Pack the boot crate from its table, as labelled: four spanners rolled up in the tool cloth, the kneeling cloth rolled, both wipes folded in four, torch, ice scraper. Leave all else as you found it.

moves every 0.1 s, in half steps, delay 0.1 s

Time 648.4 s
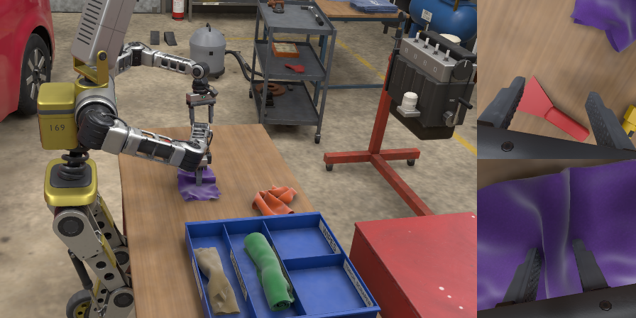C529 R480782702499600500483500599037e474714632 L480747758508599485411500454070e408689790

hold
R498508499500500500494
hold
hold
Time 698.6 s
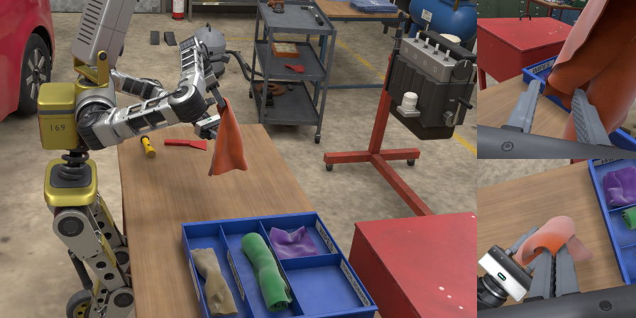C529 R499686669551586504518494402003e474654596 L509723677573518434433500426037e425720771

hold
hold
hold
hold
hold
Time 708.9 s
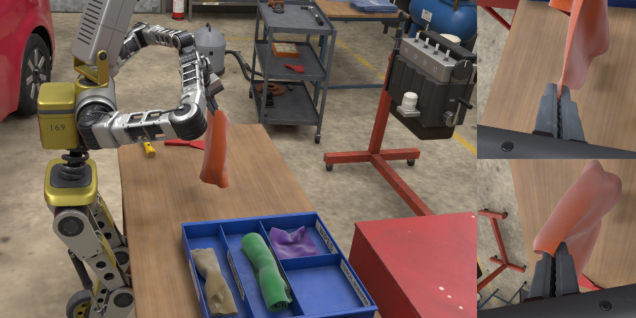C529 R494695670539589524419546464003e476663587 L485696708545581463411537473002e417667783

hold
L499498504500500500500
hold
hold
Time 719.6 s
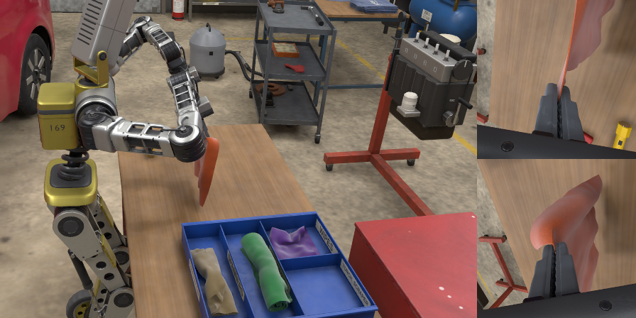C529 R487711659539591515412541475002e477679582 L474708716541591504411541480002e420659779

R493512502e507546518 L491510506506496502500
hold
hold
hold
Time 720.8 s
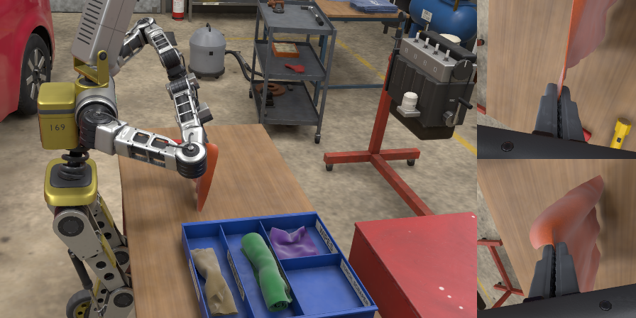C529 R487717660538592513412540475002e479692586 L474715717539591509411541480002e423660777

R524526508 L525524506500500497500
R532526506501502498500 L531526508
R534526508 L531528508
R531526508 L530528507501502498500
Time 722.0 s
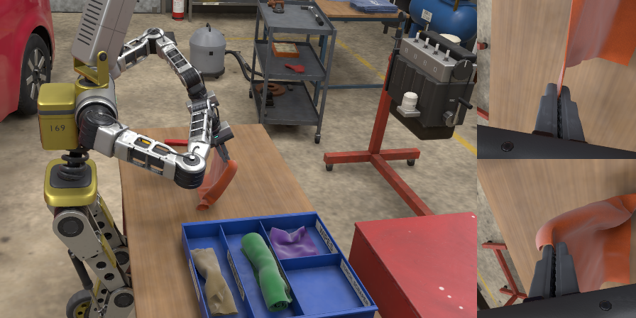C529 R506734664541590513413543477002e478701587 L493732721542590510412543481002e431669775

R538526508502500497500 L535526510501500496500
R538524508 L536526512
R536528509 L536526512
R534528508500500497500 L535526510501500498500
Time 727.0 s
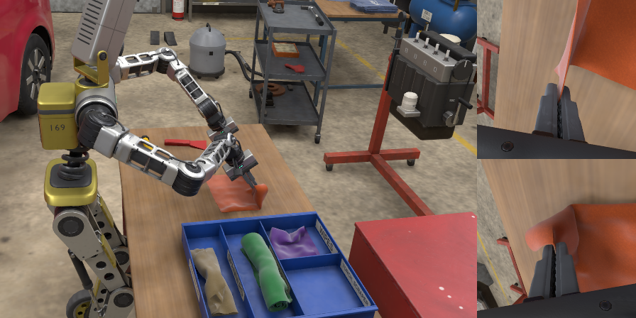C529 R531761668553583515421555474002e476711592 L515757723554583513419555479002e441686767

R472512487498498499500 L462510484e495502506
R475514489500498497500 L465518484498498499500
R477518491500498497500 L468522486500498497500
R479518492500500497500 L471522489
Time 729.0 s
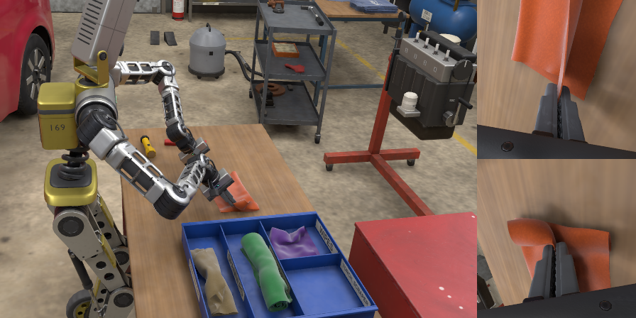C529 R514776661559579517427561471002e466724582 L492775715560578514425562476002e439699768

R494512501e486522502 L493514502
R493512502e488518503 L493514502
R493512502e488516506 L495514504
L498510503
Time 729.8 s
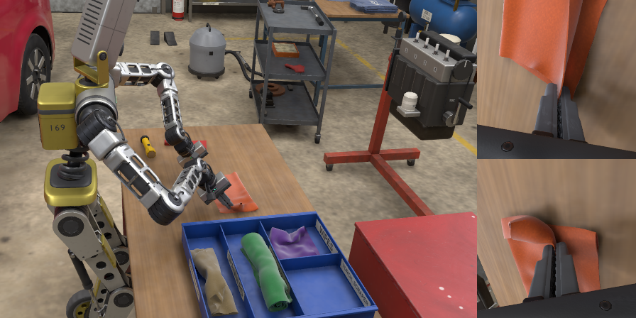C529 R512780662560578517427562471002e462730582 L490780716560579514425561476002e438701768

R511492505500502500526 L506490505498500499526
R509494504 L509488504
R508498506499500502500 L506496502
R506498505 L508494503
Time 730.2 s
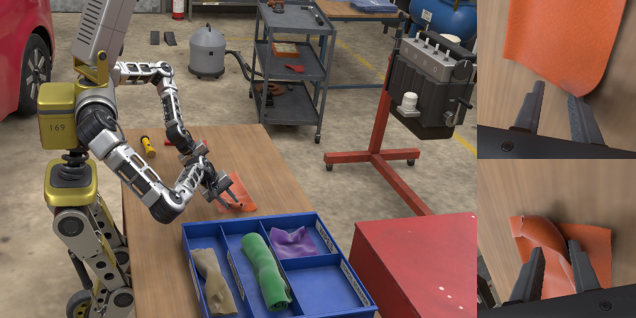C529 R514778662560578516427562472028e463729583 L491778716560579513425561475028e437700769

R500498503 L502496501
R487500498 L486498495
R472500494e484514491 L473498493
R463500493e475522489 L466498492
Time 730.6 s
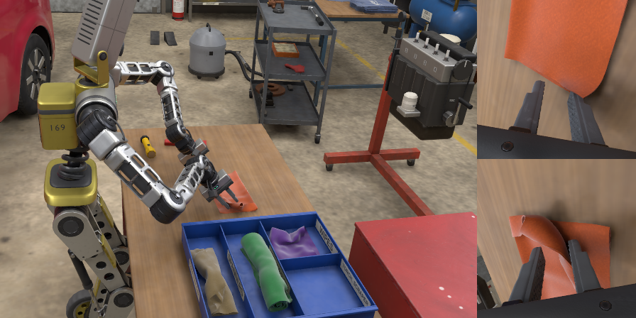C529 R513778662560579516427562472028e463729584 L490777716560579513425561475028e437700769

R463500493e478518489 L465498494
R464500491e484512488 L466496492
R464500488e479516487 L468494494e498498503
R464498488e472520487 L467494491e499498502
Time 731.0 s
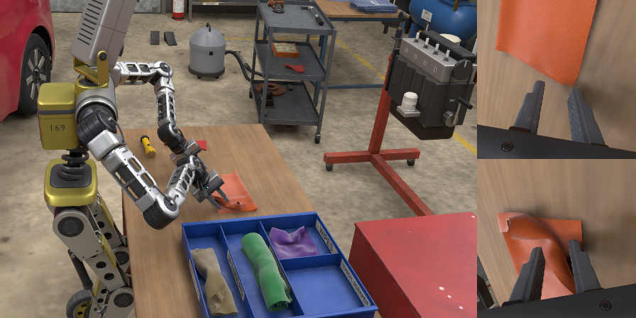C529 R505778661560578516427562471028e458733581 L483777715560579513425561475028e436701770

R463494490500500500506 L470490493500500500506e498498503
R469474492 L473476503
R475456494499500502506 L479460515500500500506
R479444495 L480452520
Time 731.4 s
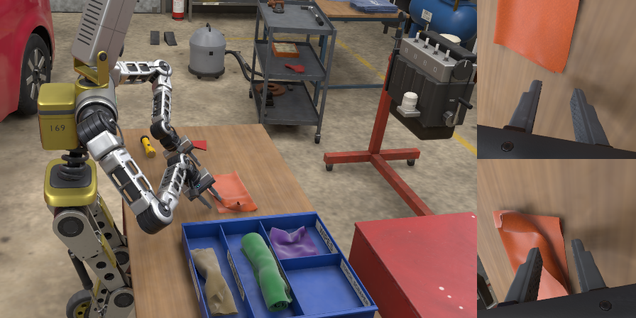C529 R498774659560578517427562472040e454736579 L476773715560579513425561475040e435700772

R481448496500500500500 L483454520
R487468498 L490472510
L498490503
hold
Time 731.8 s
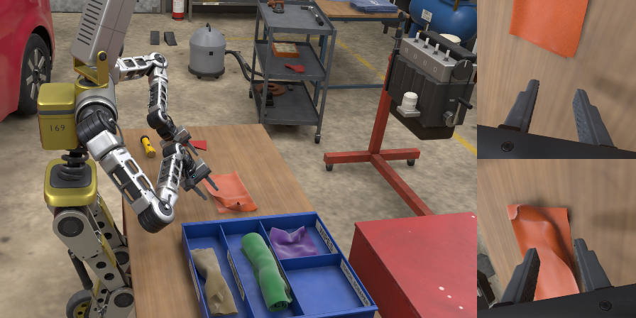C529 R494765658560579516427562471040e455734578 L474765718560579513425561475040e430695777

hold
R510496500493490502500 L512498494498502503503
R517494500486480505500 L524498488495504506496
R524494498484476505500 L531498485494504508500
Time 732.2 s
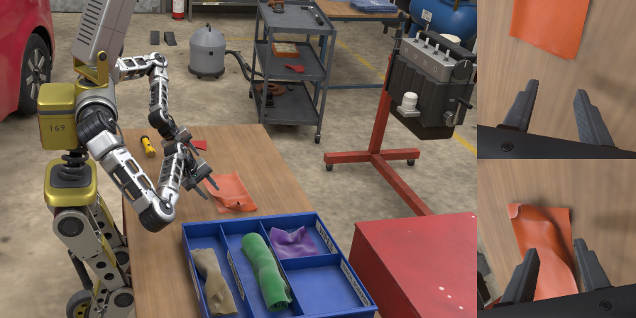C529 R495765658558580517427560466040e456734578 L475765717559580512424560475043e431694777

R524496498484476505500e523472499 L531498485493504510500
R523494499484476505500e523472502 L531498485493504510500
R523494499482476507500e522474504 L530498482494504508496
R520496500484476508500 L529498481494504508500
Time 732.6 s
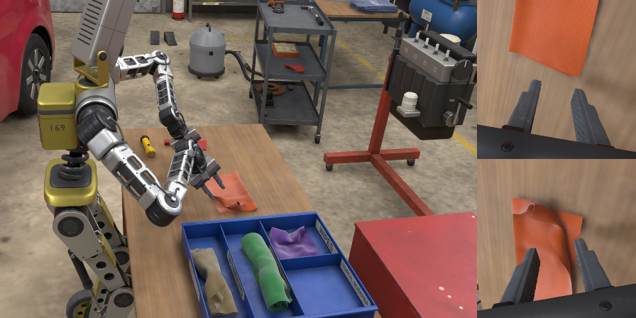C529 R500764658551584516433551447040e461728578 L482764714554584506419553475032e433692775

R520496500485478507500 L529500484495504511500
R523494499484478505500 L529500484493504510500
R525494496484476505504 L529498484493504510496
R524496495485476507500 L528498486494504508500e516486485
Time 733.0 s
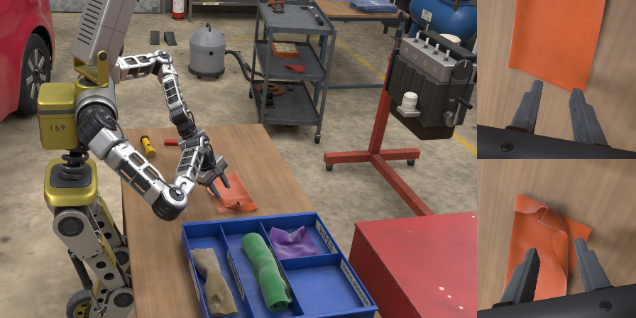C529 R505763657545588514441541430040e465724580 L488764710548588501415546475028e436690772

R522496497485476507497 L529496484494504508497e517486483
R521494498484476505500 L529498484494504508500
R521494498484476505500 L530498482493504510500
R521498498487474508500 L530502482493504510500
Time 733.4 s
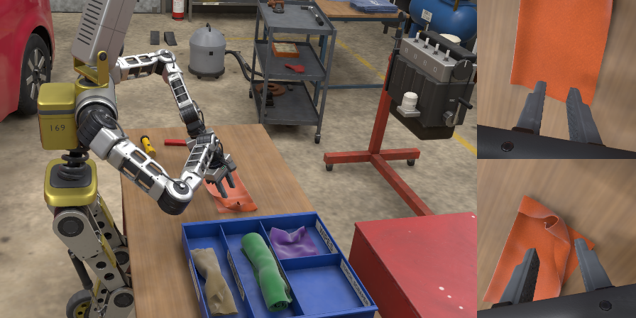C529 R510762657538592511453529416041e468720581 L494764706542591496411540476025e440688769

R524502498488472509500 L530508480493502510497
R524502501490472510500 L529512481491502508500
R522502501490472510505 L527510480491502508500
R522502501491472508500 L527510480491502508500
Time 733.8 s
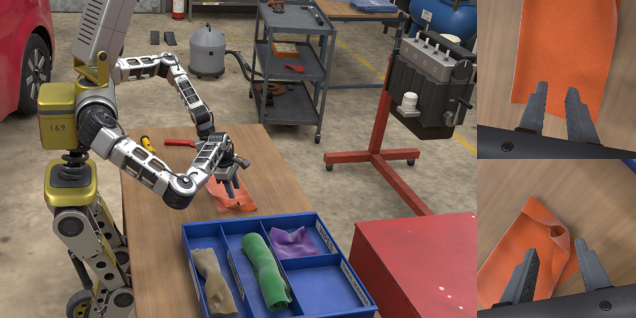C529 R515762656529595510470519407043e471717584 L500765702535593490408532476022e443689765

R523504499491472508497 L530510480491500508496
R523504499491472508500 L533510479491500508500
R522502501488472509500 L531510481493502510500
R523502499488472509500 L530510480493502510500
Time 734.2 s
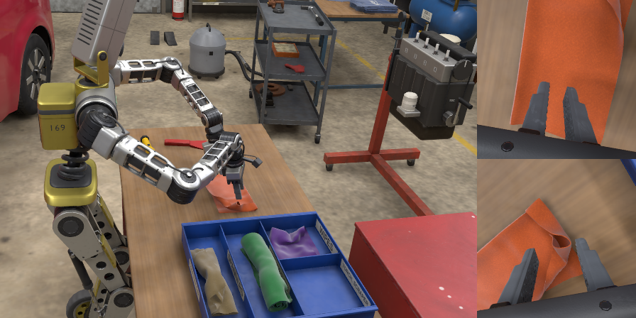C529 R520763656521597509489511401043e474714587 L507768698528595484406524474018e447692759

R522504501491470508500e513482522 L530510480491502508496
R524504498491470508500 L530512480491502508500
R524504498491472508500 L533510479492502507500
R522504497490472510500 L533512479492500507500
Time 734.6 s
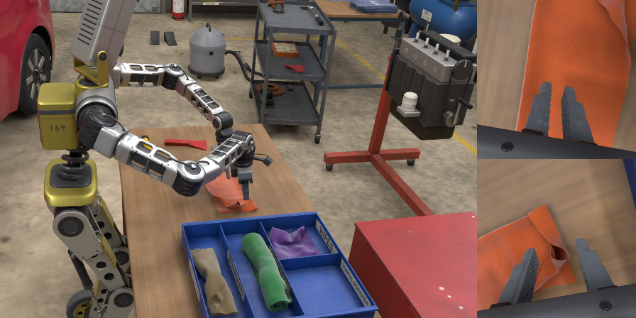C529 R525763656513599505510504401043e477711593 L513770693521595478404516475014e450696753

R520504500491474508500 L529510481492500507500
R513502499494484505500 L518506489
R503500500497494500500 L507502498499500502503
R500498500 L500500500
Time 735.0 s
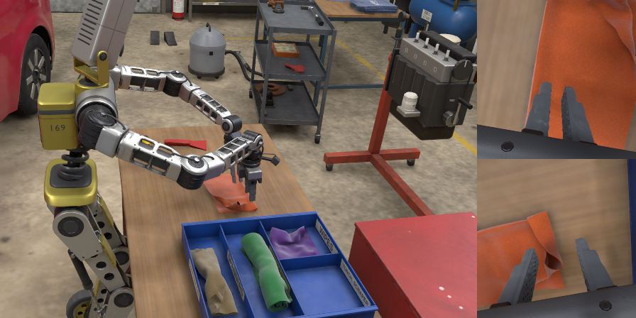C529 R528764656506600502525500403043e479709599 L518772690517595474404510475014e453700745

L500500500500500500495
hold
hold
hold
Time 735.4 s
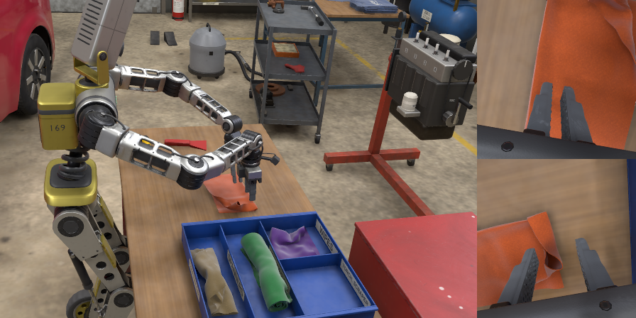C529 R528764656507600502525500403043e479709599 L518772690517595474404510475012e453700745

R498516509499498502503 L498510499
R500534517499496504497 L498522499
R498542523498494506500 L498528499499500502500
R499540522499494504500 L500526497
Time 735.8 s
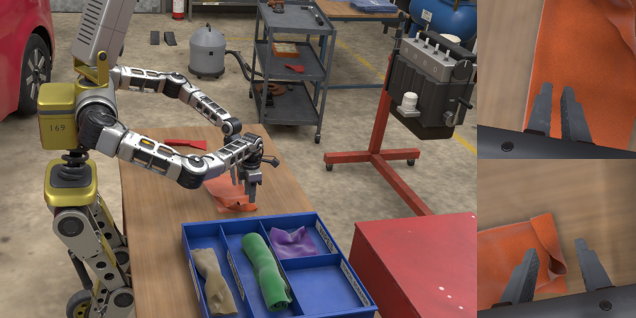C529 R528768658505600501527500404040e479710601 L518775690517595474404510475012e453701745

R498532513 L500518497
R499524504 L498512499
R500520500 L500508500
R500522500 L500510500
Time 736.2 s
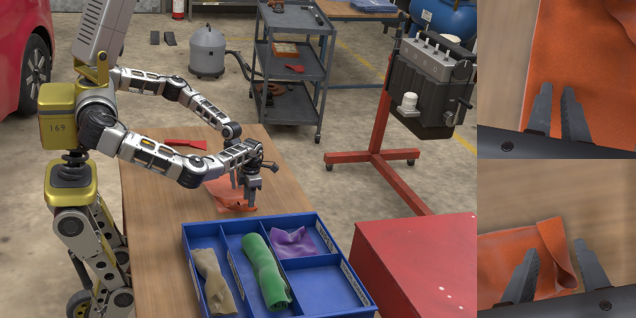C529 R528775661504600501529500404040e478713606 L518778689516595474404509475012e452704743

R500522500 L500510500
R499520502 L500508500
hold
hold
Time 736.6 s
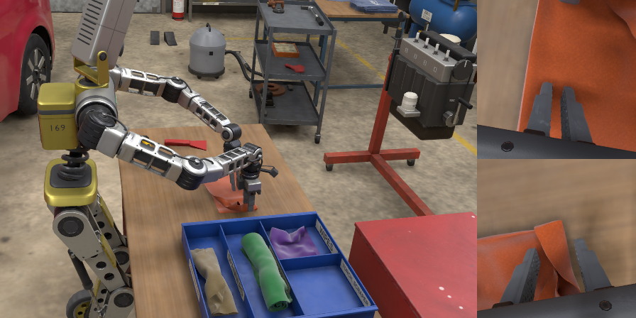C529 R527779661504600501529500404040e477715607 L518780689516595474404510475012e452705743

R500500500
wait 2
L500502500
L500504500
L501506498
L501506498
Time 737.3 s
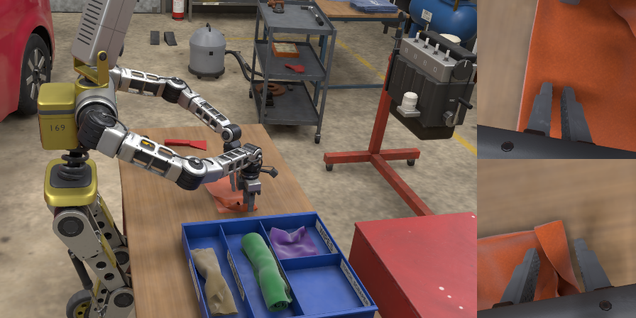C529 R527779661504600501529500404040e477715607 L518781689516595474404510475012e452705743

L501504498
L501504498
hold
hold
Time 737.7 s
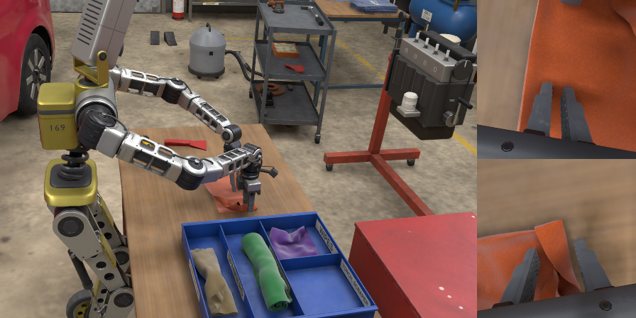C529 R527779661504600501529500404040e477715607 L518781689516595474404510475012e452706742

L498506499
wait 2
R501502498499500502494
R502502497499500502488
R504500495
R504500495500500500483 L500504500
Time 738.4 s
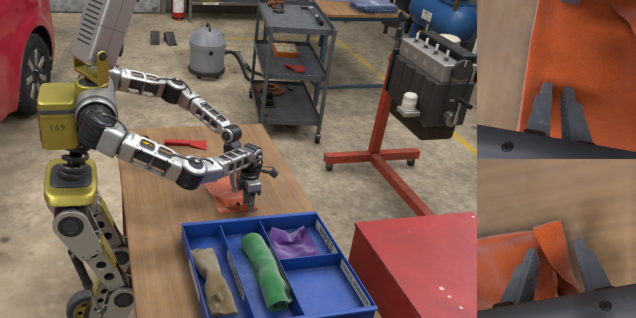C529 R528779660503600501529500404040e477715608 L518781689516595474404510475012e452706742

R502500494
R501498496500500500486
R501498496
R502498497500500500494
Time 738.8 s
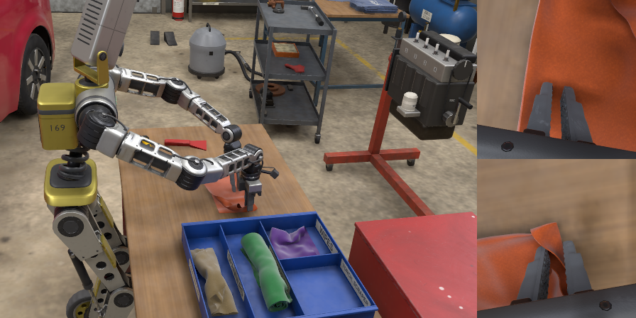C529 R528779659503600501529500404017e477715607 L518781689516595474404509475012e452706742

R502498497
R504498495500500500495
R502498494
R502498494500500500495
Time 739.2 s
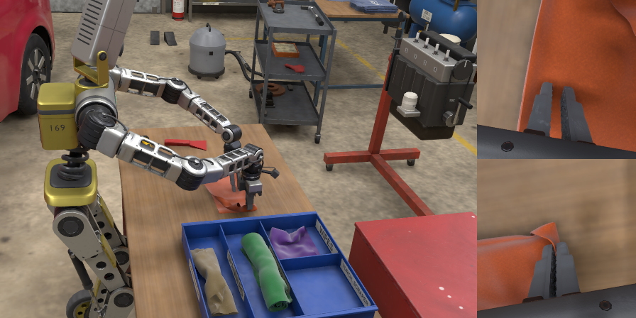C529 R528779658503600501529500404003e477714606 L518781689516595474404509475012e452706742

R501500496
R501500496
hold
hold
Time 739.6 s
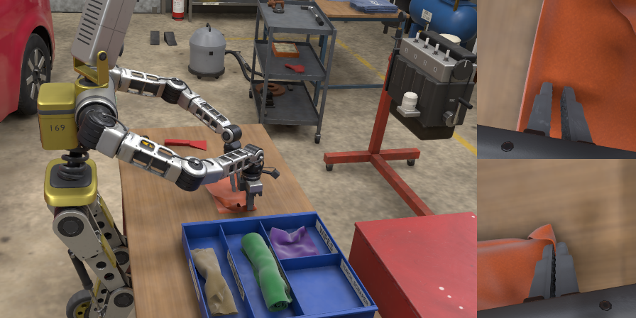C529 R528778657503600501529500404002e477714605 L518781689516595474404509475012e452706742

hold
hold
hold
R503494500510500500500
R504488501519500501500
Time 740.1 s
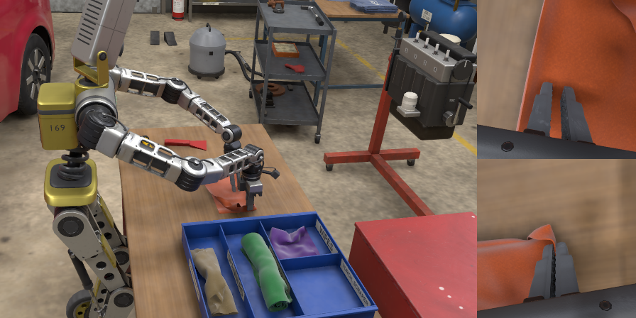C529 R528778657503600501529500404002e477714605 L518781689516595474404509475012e452706742

R507484500525500503500
R508484503524498505500
R507484500522498504500
R507484500523498502500e496498472
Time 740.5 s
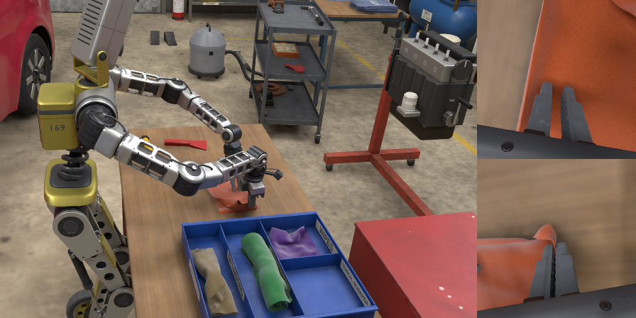C529 R530775657501598518530517406002e476715599 L518781689516595474404510475012e452706742

R507484500524498501500
R509484504523498502500 L498506499
R508484506523498502500
R511484508524498501500
